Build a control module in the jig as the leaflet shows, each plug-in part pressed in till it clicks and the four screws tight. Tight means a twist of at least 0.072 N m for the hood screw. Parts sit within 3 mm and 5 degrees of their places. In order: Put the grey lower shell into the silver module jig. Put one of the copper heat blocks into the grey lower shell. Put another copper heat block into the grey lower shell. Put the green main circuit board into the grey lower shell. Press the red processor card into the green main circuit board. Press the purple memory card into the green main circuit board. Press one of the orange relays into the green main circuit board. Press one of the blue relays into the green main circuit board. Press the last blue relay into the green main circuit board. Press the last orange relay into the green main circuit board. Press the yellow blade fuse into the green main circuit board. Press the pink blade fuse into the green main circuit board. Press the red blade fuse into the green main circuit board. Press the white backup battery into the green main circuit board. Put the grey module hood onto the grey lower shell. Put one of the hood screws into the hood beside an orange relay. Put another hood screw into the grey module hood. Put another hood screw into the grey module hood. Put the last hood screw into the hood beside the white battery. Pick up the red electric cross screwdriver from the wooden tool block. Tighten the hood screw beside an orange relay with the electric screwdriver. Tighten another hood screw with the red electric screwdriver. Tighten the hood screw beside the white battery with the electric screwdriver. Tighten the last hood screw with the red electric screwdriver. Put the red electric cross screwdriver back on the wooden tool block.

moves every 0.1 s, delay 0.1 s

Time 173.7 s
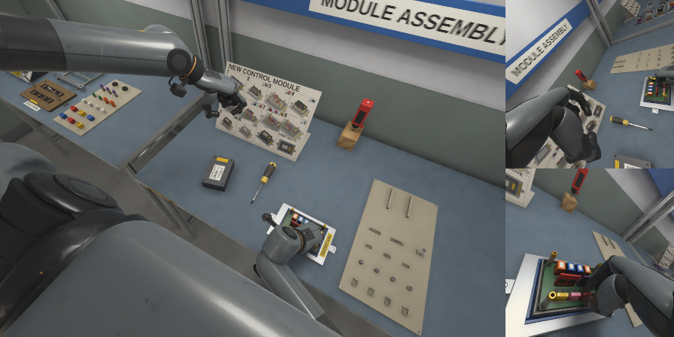C557 R543686305506600505589492544000t514538623i524555625m506545564r486542557e559623213 L482606366499600501407500463016t518476608i526431609m506456575r487460567e399527300 E529556

hold
R501498500
R501489500i500500499e505500499
R501478499
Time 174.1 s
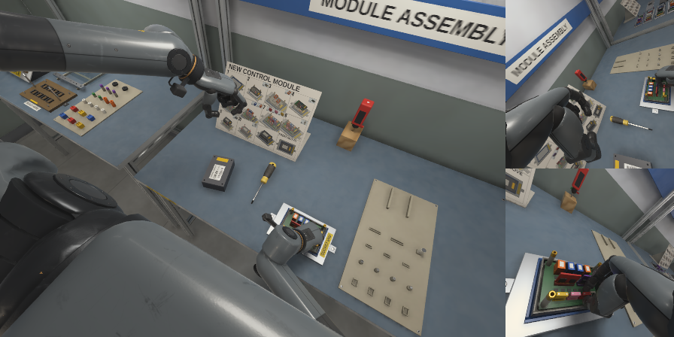C557 R543686305506600505589492544000t515537623i524557625m506545564r486542557e559623213 L482606366499600501407500463016t518476608i526431609m506456575r487460567e399527300 E529556

R503468499
R509464498t501499500i500501500m500499505r500499504
R524475498500501499500t501498501i500502501m500498507r500499505
R538488498t501498501m500498508r500500506e521497491
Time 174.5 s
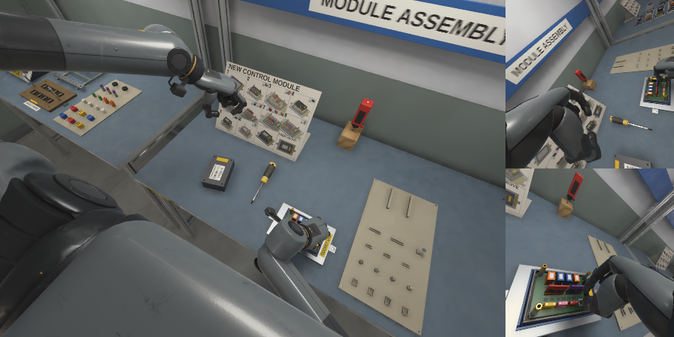C557 R545674305506600505590492544000t515537623i524556624m506544565r487542557e561623211 L482606366499600501407500463016t518476608i526431609m506456575r487460567e399527300 E529556

R549497497501502499500t501498501m500500506r500499505e526496488
R553501496t501496500i500504500m500501504r500499505e525495486
R552503494501502500500t501491500i501508500e523494486
R552502494501502499500m500501502e522493487
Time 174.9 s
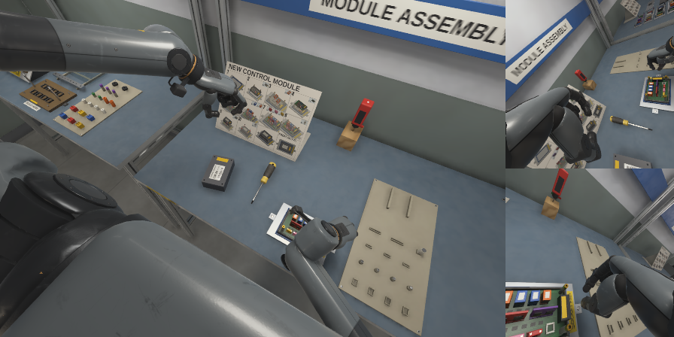C557 R565671304507600505590491542001t516534624i525559625m506543573r487541565e571621206 L482606366499600501407500463016t518476608i526431609m506456575r487460567e399527300 E529556

R551502494500502499500m500500501e521492488
R551503494500502499500t500498500e520491490
R552503494501502499500e520491490
R553503494e519491491
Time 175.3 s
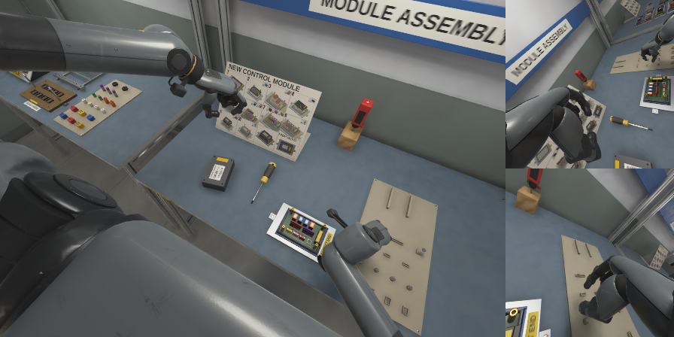C557 R588672302508599506591490539012t517526624i525566625m506544575r487540566e580618201 L482606366499600501407500463016t518476608i526431609m506456575r487460567e399527300 E529556

R552503494501502499500e518491493
R550503493e517490494
R551503493501502499500e517490496
R552502494
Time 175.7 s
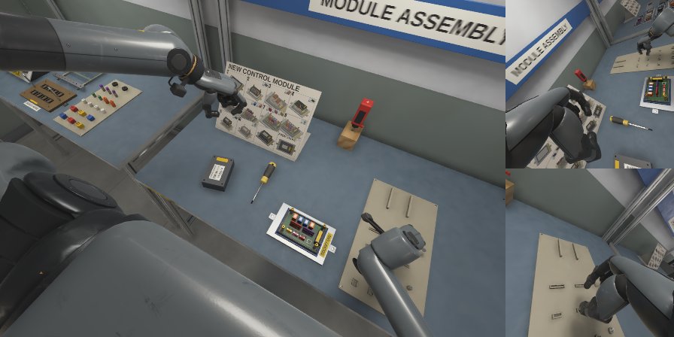C557 R610674299509599507592489537012t517526624i525566625m506544575r487540566e588614197 L482606366499600501407500463016t518476608i526431609m506456575r487460567e399527300 E529556

R552502495501502500500
R550503496501502499500
R540507496
R530511496500501499500
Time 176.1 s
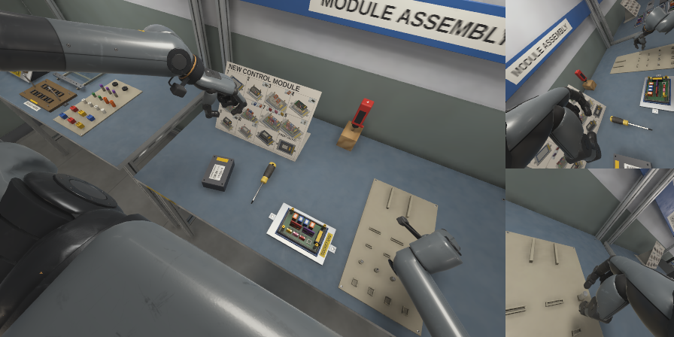C557 R631675298510599508593488534012t517526624i525566625m506544575r487540566e595610198 L482606366499600501407500463016t518476608i526431609m506456575r487460567e399527300 E529556

R516515498e504499507
R506518499
R502517500
R500513500
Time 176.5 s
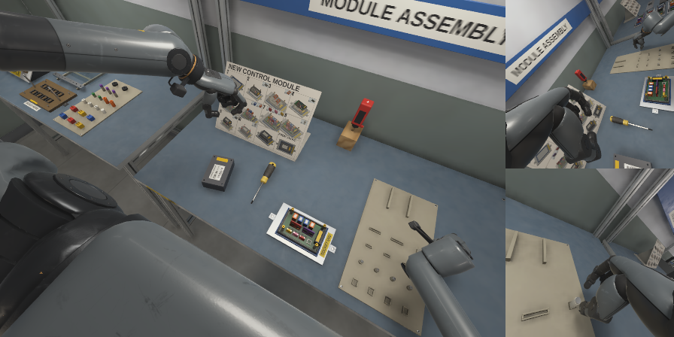C557 R642680297511599507593487533012t517526624i525566625m506544575r487540566e596609200 L482606366499600501407500463016t518476608i526431609m506456575r487460567e399527300 E529556

R499507500
hold
hold
R500500499
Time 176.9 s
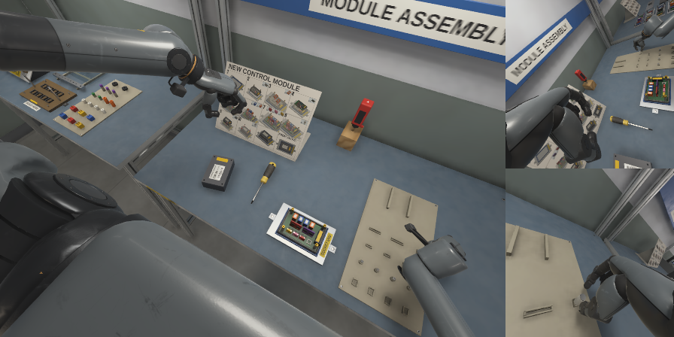C557 R642685297511599508593487533012t517526624i525566625m506544575r487540566e595610202 L482606366499600501407500463016t518476608i526431609m506456575r487460567e399527300 E529556

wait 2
R499503500500501500500
R498507501
R498508501
R499507501
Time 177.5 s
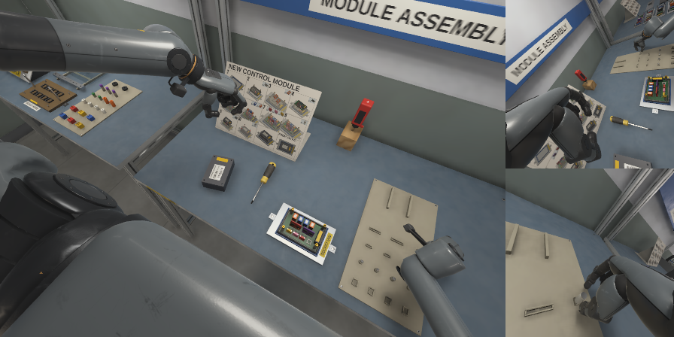C557 R641686297511599507594487532012t517526624i525566625m506544575r487540566e595611202 L482606366499600501407500463016t518476608i526431609m506456575r487460567e399527300 E529556

R500504500
hold
hold
Rt500503500i500498500
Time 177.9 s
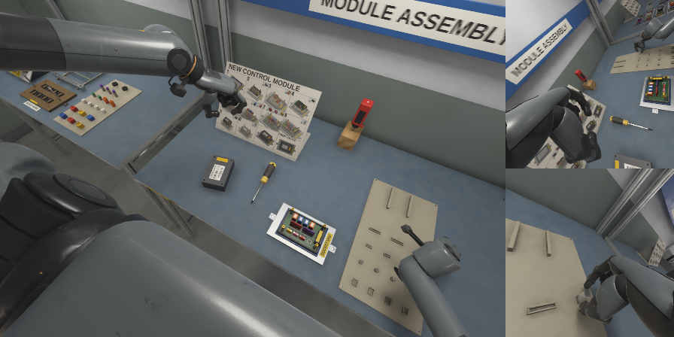C557 R641688297511599507594487532012t517526624i525566625m506544575r487540566e594611203 L482606366499600501407500463016t518476608i526431609m506456575r487460567e399527300 E529556

Rt500506500i500496500
hold
R500501500t500505500i500496500
Rt500504500i500496500
Rt500504500i500496500
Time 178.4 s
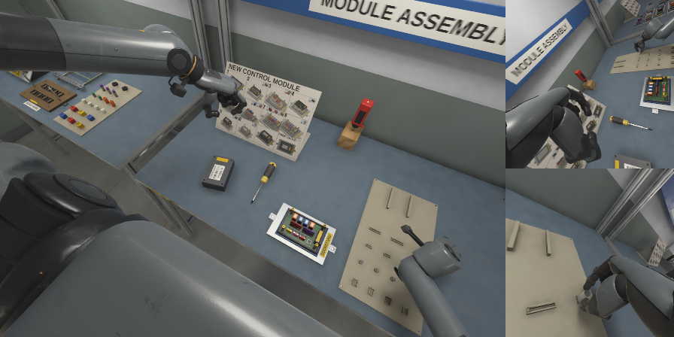C557 R641689297511599507594487532004t517532624i525562625m506544575r487540566e594611203 L482606366499600501407500463016t518476608i526431609m506456575r487460567e399527300 E529556

Rt500504500i500495500
Rt501506498i500494498m500500499
Rt502513495i499487495m500500497r500500497
Rt503519493i499482492
Rm500500497r500500497
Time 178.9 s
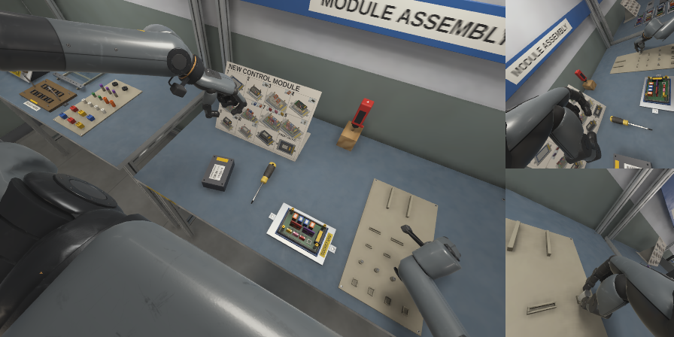C557 R641689297511599507594487532001t517534623i525559625m506544574r487540566e594611203 L482606366499600501407500463016t518476608i526431609m506456575r487460567e399527300 E529556

Rt503519493i498482492m500500497r500500497
Rm500500497r500500497
Rm500500497r500500497
hold
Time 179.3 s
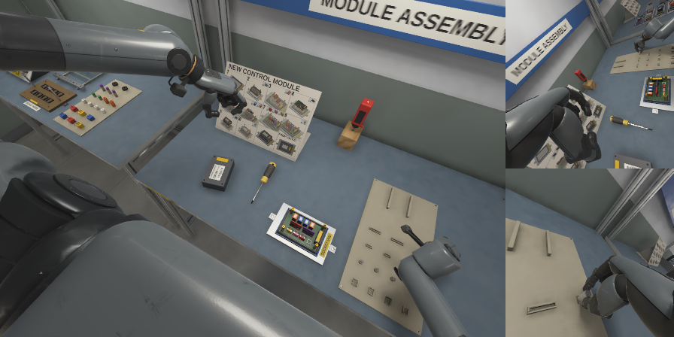C557 R641689297511599507594487532000t515536623i525558624m506544569r487540561e594611203 L482606366499600501407500463016t518476608i526431609m506456575r487460567e399527300 E529556

Rt505518494m500500497r500501497
hold
R500498500
R500488500m500500497r500501498
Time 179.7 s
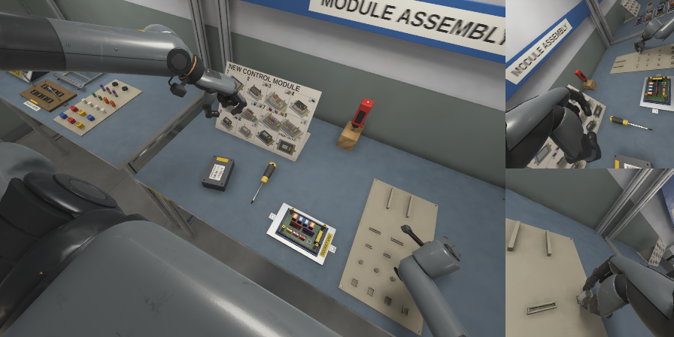C557 R641689297511599507594487532000t515535623i525558624m506544566r487541558e594611203 L482606366499600501407500463016t518476608i526431609m506456575r487460567e399527300 E529556

R500477500
R496467500e508493488
R490462501e507493488
R474471502500501500500e498499491
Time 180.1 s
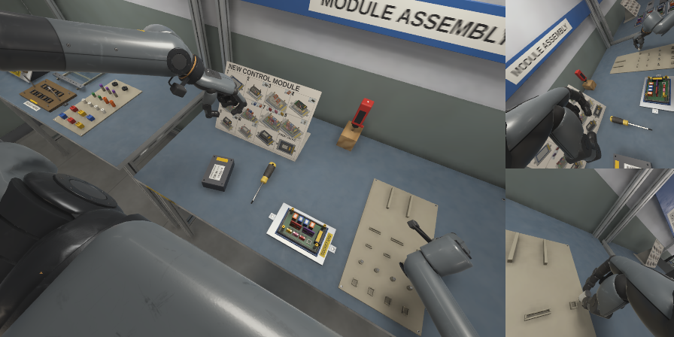C557 R640677297511599508594487532000t515535623i525558624m506544564r486542557e596609200 L482606366499600501407500463016t518476608i526431609m506456575r487460567e399527300 E529556

R458485502500502500500e489506495
R448493504500502500500
R445497505499502500500t506518493m500501500r500501500
R443498505499502500500
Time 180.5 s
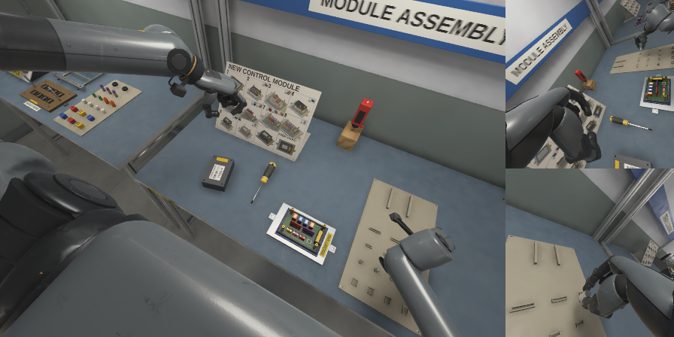C557 R622671298511599508594487530000t515536623i525558624m506544564r486542556e592611197 L482606366499600501407500463016t518476608i526431609m506456575r487460567e399527300 E529556

R444498504e480511507
R445497504500502499500e480510508
R446496505500502499500e478511511
R445496505499502500500e477511513
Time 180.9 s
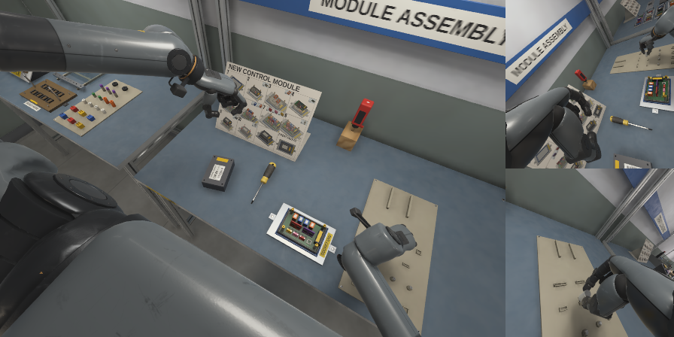C557 R600670299513599507595486528000t516535623i525558624m506545564r486543556e583617199 L482606366499600501407500463016t518476608i526431609m506456575r487460567e399527300 E529556

R445495506
R446496506499502500500
R446498505
R447498505500502500500
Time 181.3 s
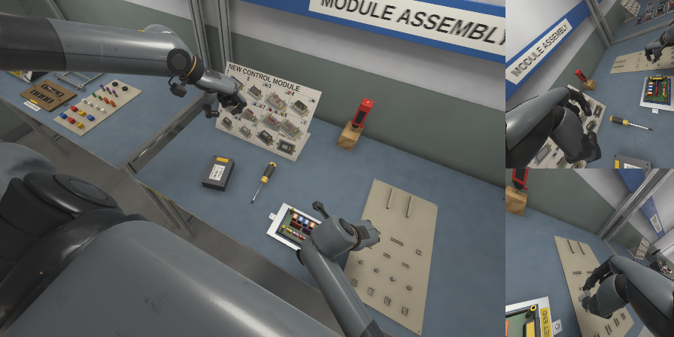C557 R573668301513599506596486525000t516535623i525558624m506545564r486543556e572621205 L482606366499600501407500463016t518476608i526431609m506456575r487460567e399527300 E529556

R449498504500502500500e475504517
R455500503
R464504503500501500500
R478511502
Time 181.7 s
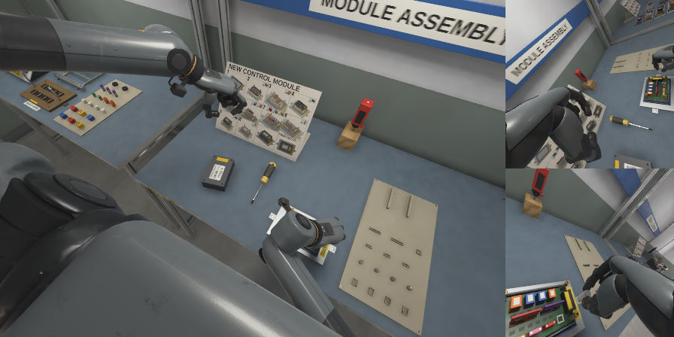C557 R552667303514599506596485523000t516535623i525558624m506545564r486543556e560623212 L482606366499600501407500463016t518476608i526431609m506456575r487460567e399527300 E529556

R490517501
R497520500
R500520500
R501518500t507518493
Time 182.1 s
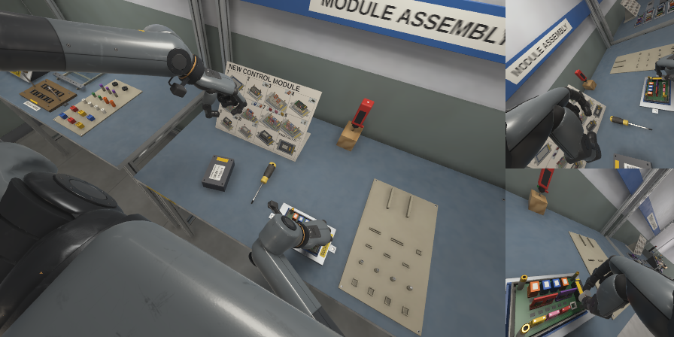C557 R547675303514599505596485522000t516535623i525558624m506545564r486543556e556623214 L482606366499600501407500463016t518476608i526431609m506456575r487460567e399527300 E529556

R501514500
R500508500500500500500
hold
hold
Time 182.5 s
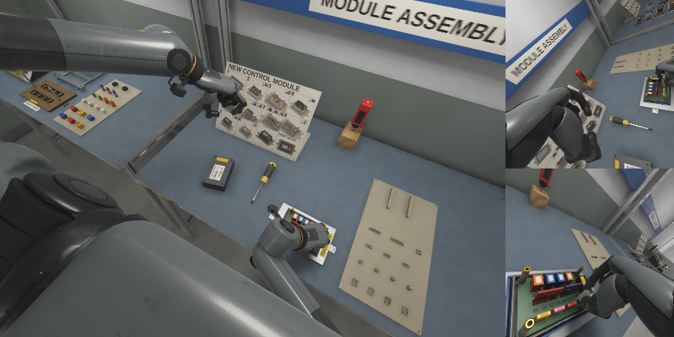C557 R548680303514599505596485522000t518535623i525558624m506545564r486543556e555623214 L482606366499600501407500463016t518476608i526431609m506456575r487460567e399527300 E529556

hold
R503504498498500500500t504519493
R504507498497500499500
R503505499
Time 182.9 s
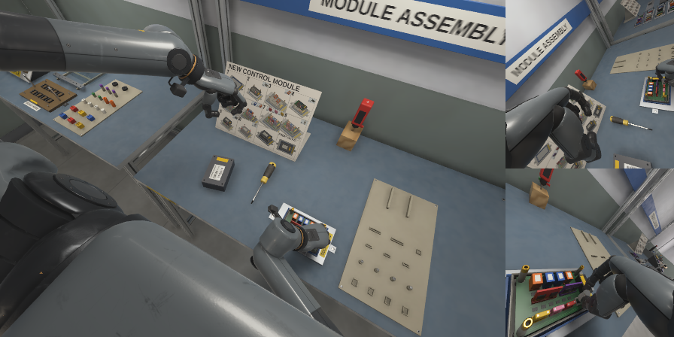C557 R548681303514599504596485522000t518535623i525558624m506545564r486543556e555623214 L482606366499600501407500463016t518476608i526431609m506456575r487460567e399527300 E529556

R500502499499500500500
R500500499
hold
R500500500
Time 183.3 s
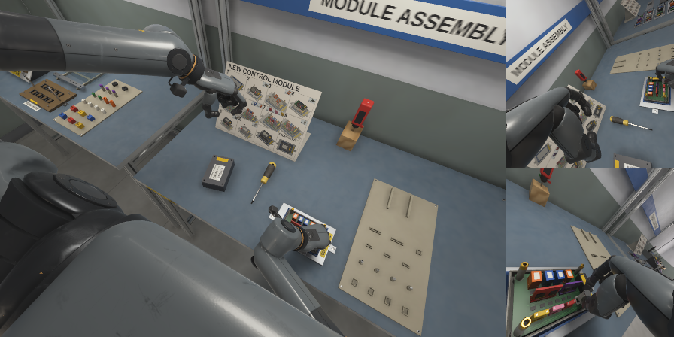C557 R549682302515599502596485522000t517535623i525558624m506545564r486543556e555623215 L482606366499600501407500463016t518476608i526431609m506456575r487460567e399527300 E529556

R500502500
R499504500
R499505500
R499506500
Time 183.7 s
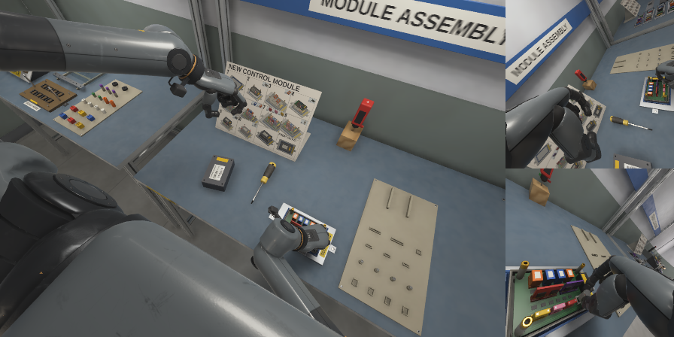C557 R548683303515599502596485522000t517535623i525558624m506545564r486543556e555623215 L482606366499600501407500463016t518476608i526431609m506456575r487460567e399527300 E529556

R500508499
R501510498
hold
R502509498t502518494
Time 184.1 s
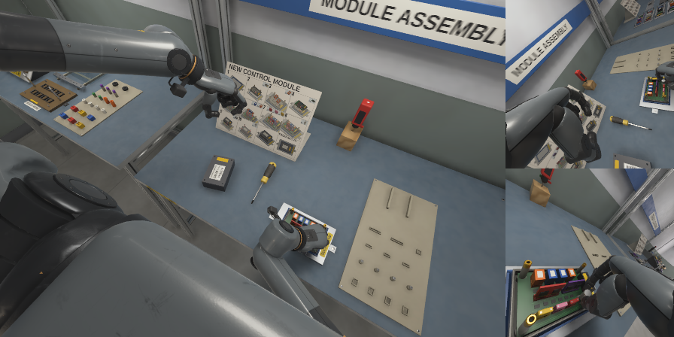C557 R548683303515599503596484522000t517535623i525558624m506545564r486543556e555623216 L482606366500600501407500463016t518476608i526431609m506456575r487460567e399527301 E529556

hold
hold
R504508497500500503500t505523491i498479491e506500497
R504507497501500505500t505525490i498479490
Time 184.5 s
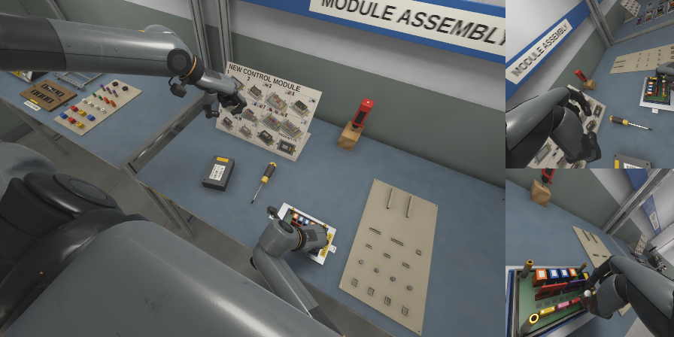C557 R548684303515599503596485522000t515535623i524557624m506545564r486543556e555623216 L482606366500600501407500463016t518476608i526431609m506456575r487460567e399527301 E529556

R504507497t506525490
R503508498t506524491i498478490
R502507498
R501508498
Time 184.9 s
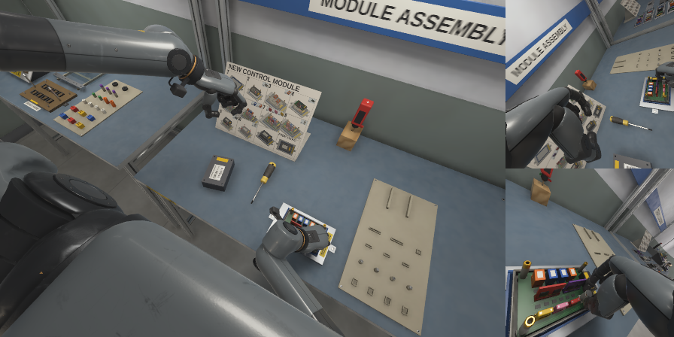C557 R548684303511599505597488522000t513536622i524557624m506545564r486543556e556623215 L482606366499600501407500463016t518476608i526431609m506456575r487460567e399527301 E529556

hold
hold
hold
R501504497t504511496i499488495
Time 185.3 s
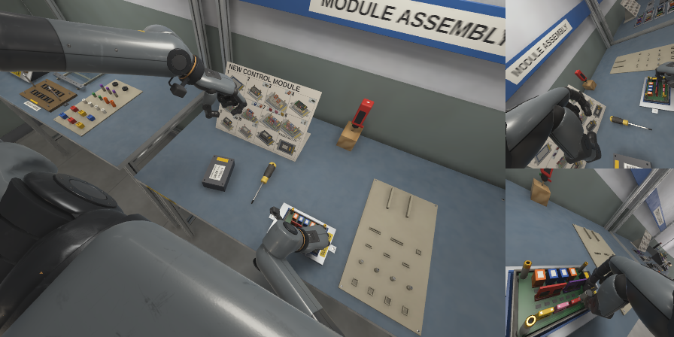C557 R548685303511599505597488522000t512537622i524558624m506545564r486543556e557623215 L482606366500600501407500463016t518476608i526431609m506456575r487460567e399527301 E529556

R501502497t500501500i500499500
R501502497t500499500i500501500
R501502497500500500500t500499500i500501500
Rt500498500i500501500
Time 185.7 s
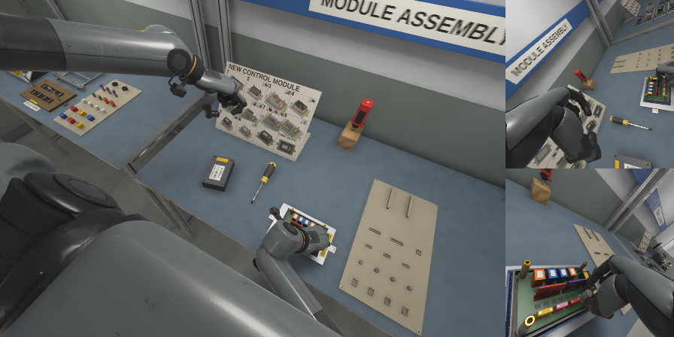C557 R548684302511599505597489522000t512536623i525560625m506545564r486543556e556623214 L482606366499600501407500463016t518476608i526431609m506456575r487460567e399527300 E529556

Ri500501500
R500499499
R500491498
R501482498
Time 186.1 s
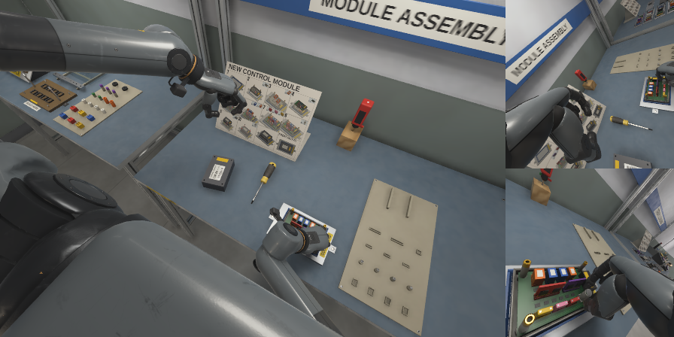C557 R548684302511599505597489522003t512534622i525562625m506545564r486543556e556623213 L482606366499600501407500463016t518476608i526431609m506456575r487460567e399527300 E529556

R501475500i500499499
R503473502t502498500m500499503r500499503
R511475507t503497501i500501500m500499507r500498506
R520478513t503497501i500501501m500498507r500497507e511499509
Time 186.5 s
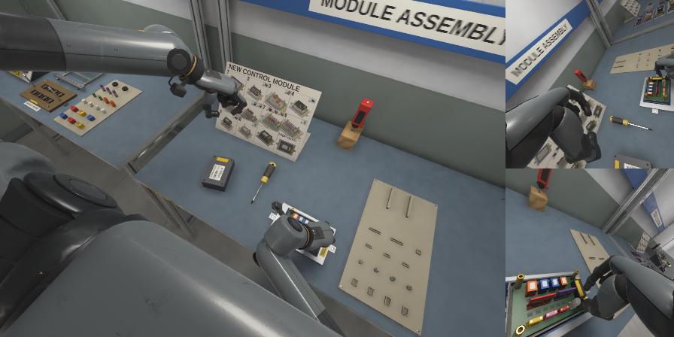C557 R549673303510599505597489522003t513533623i525561624m506544565r487542558e557623212 L482606366499600501407500463016t518476608i526431609m506456575r487460567e399527301 E529556

R526483517t503498501m500500506r500498506
R528488518m500500505r500499504
R521492513r500500503
R513495507
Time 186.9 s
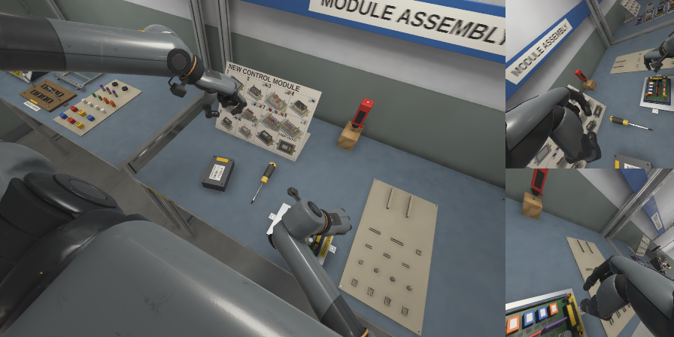C557 R560667310510599505597489522006t516531624i525562625m506543573r487540565e561622216 L482606366499600501407500463016t518476608i526431609m506456575r487460567e399527300 E529556

R506497503
hold
hold
hold
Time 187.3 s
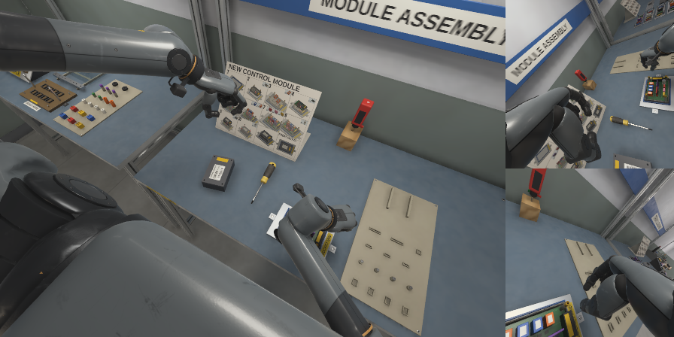C557 R563666311511599505597489522006t517531624i525562625m506543574r487540566e563622218 L482606366499600501407500463016t518476608i526431609m506456575r487460567e399527300 E529556

hold
hold
R496504499499494501500t501502499i500498499
R492507499499487501500t501507498i500493498m500500499r500500499
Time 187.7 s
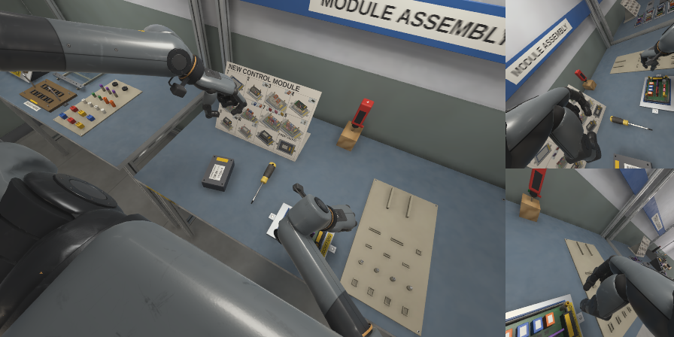C557 R562666311510599505597489523006t517531624i525562625m506543574r487540566e563622218 L482606366499600501407500463016t518476608i526431609m506456575r487460567e399527300 E529556

R491509500499484501500t500502499i500498499m500501500r500500501
R491508501498484502500t500507498i499493498m500500499r500500499
R490508501498484502500t501512496i499489495m500500497r500500497e514498494
R490508500499483501500t502517494i499484493r500500497
